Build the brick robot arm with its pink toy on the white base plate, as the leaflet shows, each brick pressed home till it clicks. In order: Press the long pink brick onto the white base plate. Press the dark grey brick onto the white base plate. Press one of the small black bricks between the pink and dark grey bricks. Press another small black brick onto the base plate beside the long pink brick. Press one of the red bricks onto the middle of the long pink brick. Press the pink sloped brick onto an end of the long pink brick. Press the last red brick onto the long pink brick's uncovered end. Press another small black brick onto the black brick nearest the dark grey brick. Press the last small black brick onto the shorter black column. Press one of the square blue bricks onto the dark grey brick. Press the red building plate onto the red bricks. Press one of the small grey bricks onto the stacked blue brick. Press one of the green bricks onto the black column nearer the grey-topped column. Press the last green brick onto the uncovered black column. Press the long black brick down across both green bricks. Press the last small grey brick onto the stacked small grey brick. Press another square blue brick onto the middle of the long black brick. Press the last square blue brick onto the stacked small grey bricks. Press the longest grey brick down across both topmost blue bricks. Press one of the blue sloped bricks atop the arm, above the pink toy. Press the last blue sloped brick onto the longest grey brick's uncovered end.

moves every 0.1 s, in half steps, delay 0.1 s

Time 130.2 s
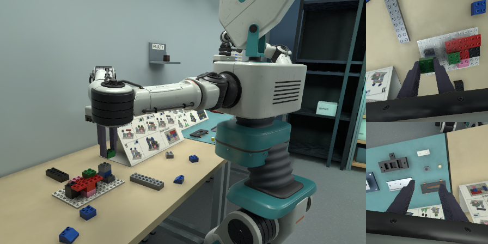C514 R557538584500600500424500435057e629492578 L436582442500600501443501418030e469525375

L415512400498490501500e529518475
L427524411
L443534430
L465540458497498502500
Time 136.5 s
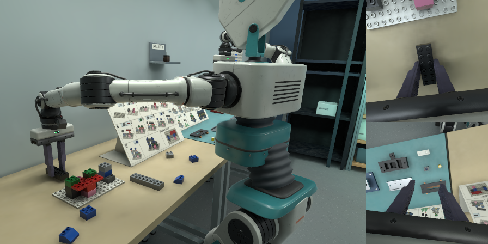C514 R557538584500600500424500435057e629492578 L392602452500600500443500418030e450521405

L519420486499564498500
L535426474499580498500
L551440461499588498500
L564460451500590500500
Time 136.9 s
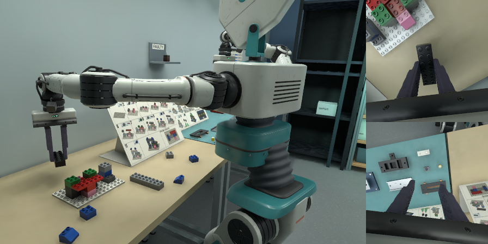C514 R557538584500600500424500435057e629492578 L399586447499600500408499462030e454519395

L571480447499590498500
L574494445499590498500
L574502445499588498500e553524437
L569506448499574498500e554530443
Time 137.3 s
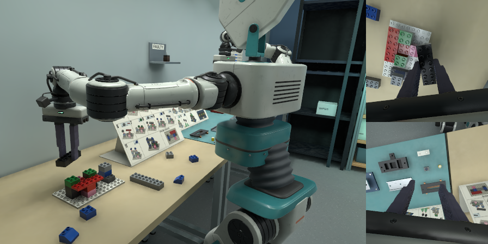C514 R557538584500600500424500435057e629492578 L413583437499600500402499520030e462522382

L562510455500556496500e547528455
L542518469500532496500
L523524484499512498500
L509518495
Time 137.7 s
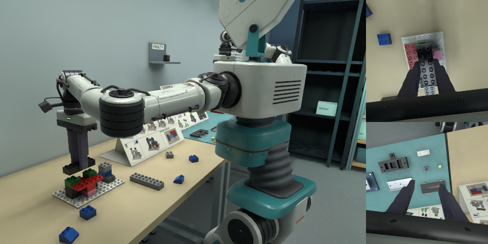C514 R557538584500600500424500435057e629492578 L424586428500600500415500552030e472528372

hold
hold
hold
L499506498500498500500
L497514499
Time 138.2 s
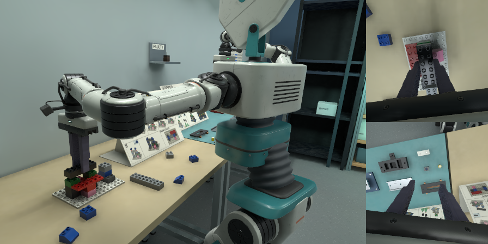C514 R557538584500600500424500435057e629492578 L424588428500600500415500552030e473528371

L501512497
hold
L501502502
L498502504
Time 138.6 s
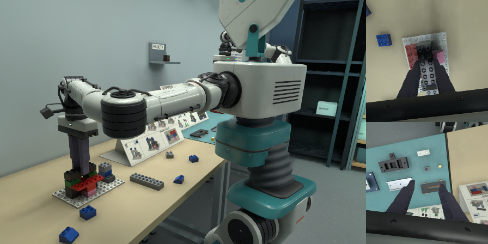C514 R557538584500600500424500435057e629492578 L424590428500600500415500552030e473528371

L498502501
L501504494
L501508494
L500514500
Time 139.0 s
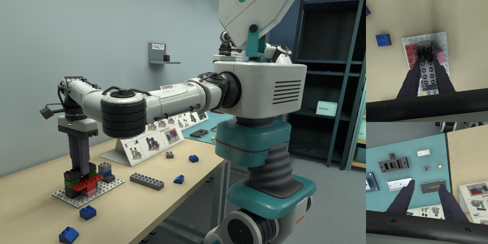C514 R557538584500600500424500435057e629492578 L424590428500600500415500552030e473528371

L500520500
L500526500
L500530500
L500530500
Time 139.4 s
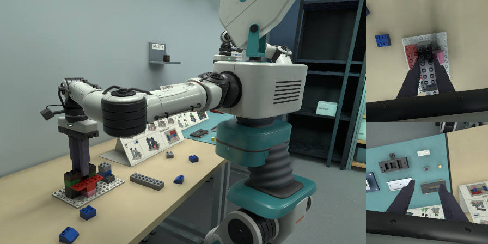C514 R558538584500600500424500435057e629492578 L424591428499600500415499552030e473528371

hold
hold
L500518500
L500506500500500500515
L500504500500500500513
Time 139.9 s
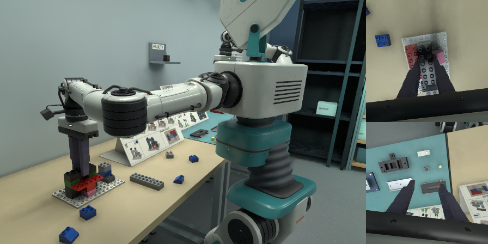C514 R558538584500600500424500435057e629492578 L424591428499600500415500552030e473528371

hold
hold
L499496503
L501478502
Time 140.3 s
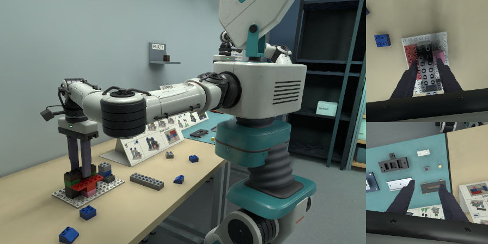C514 R557538584500600500424500435057e629492578 L424591428500600500415500552045e473528371

L507458507500502500513
L526454531500506500500
L547460558500510500500
L566472581499518498500
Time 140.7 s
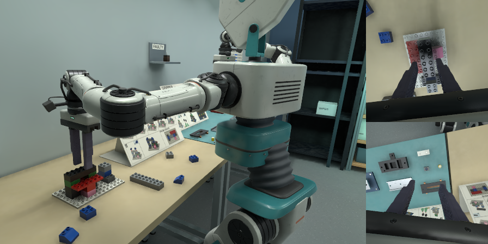C514 R557538584500600500424500435057e629492578 L427584431499600500416499554043e472527372

L578484593499524498500
L584494599500528500500
L585498600502530499500
L583500601501530497500
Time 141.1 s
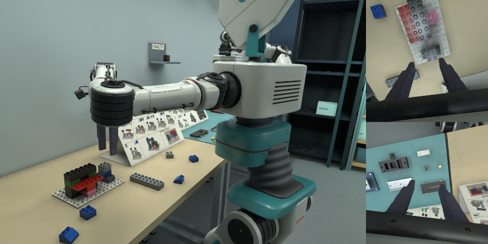C514 R557538584500600500424500435057e629492578 L445580453499600499428499569056e462522382

L583500601501530497500e446466585
L585502600502530499500e449458597
L583500601502530499500
L583502601501530497500
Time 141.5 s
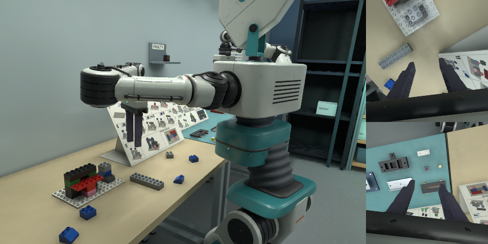C514 R557538584500600500424500435057e629492578 L461580472499600499443500582056e453516398

L583506601502530496500
L582516600503528498500e487476635
L580530596502528499500e497484636
L567548583502522499500e504504617
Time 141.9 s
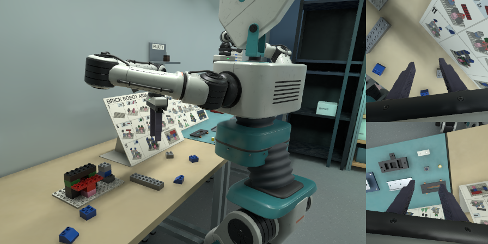C514 R557538584500600500424500435057e629492578 L479581493499600499462501593056e446509426

L550564563503516498500e508522589
L528562537503510498500e505526551
L510548517
L501526506
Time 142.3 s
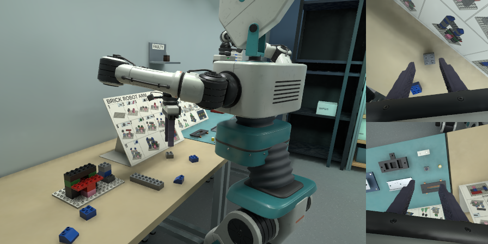C514 R557538584500600500424500435057e629492578 L491593506500600499475501597056e448512447

hold
hold
hold
L498520501
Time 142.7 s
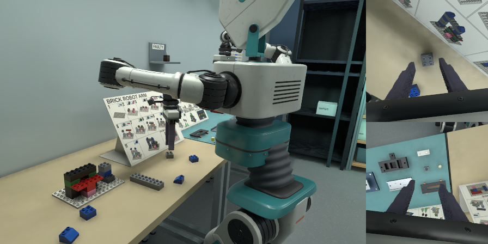C514 R557538584500600500424500435057e629492578 L491596507500600500475500597056e448514447

L499540503
L499546503
L501540502
L500526500
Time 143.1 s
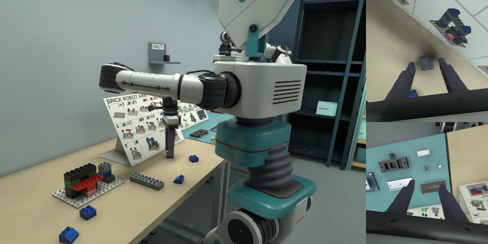C514 R557538584500600500424500435057e629492578 L491604507500600500475500597056e448517449

L500512500500500500460
L498504501500500500460
L500502500500500500460
hold
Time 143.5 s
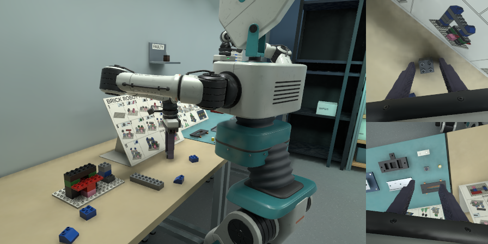C514 R557538584500600500424500435057e629492578 L491606508500600500475500597056e448519449

L500500500500500500460
L500500500500500500469
L500496500
L499480498
